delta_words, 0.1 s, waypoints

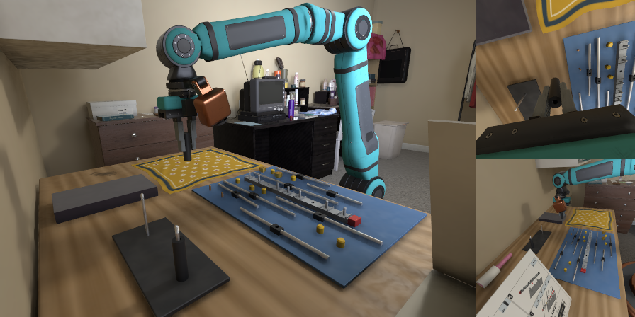R -132 136 612, 0 100 0, 79 0 62, 18. Base. Camera 303, -1 27 96, 100 3 0

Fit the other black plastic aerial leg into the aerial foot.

R left 30 near 70 tipaway 0 close 18 B500500500
